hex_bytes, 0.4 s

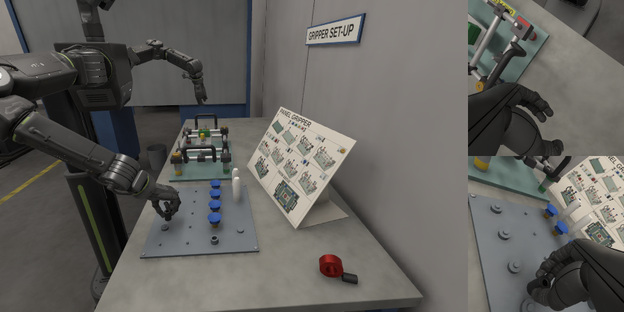R -203 432 530, 0 100 0, 78 0 63, 13, tips 13 26 105, 20 51 106, 5 52 106, -8 34 53, -18 32 48. L -197 274 1363, 15 69 71, -6 -71 70, 32, tips 12 -17 104, 20 -61 106, 5 -62 105, -8 -34 55, -18 -33 50. Base. Camera 477, 0 43 90, 100 1 0

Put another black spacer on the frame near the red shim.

8C8A404E08017F96F8FFF8058197F37FF7E37F18037DE7F18017FF7E47FF8017E380080080080080080099A800800800800800800800800800800800800800800800800800800
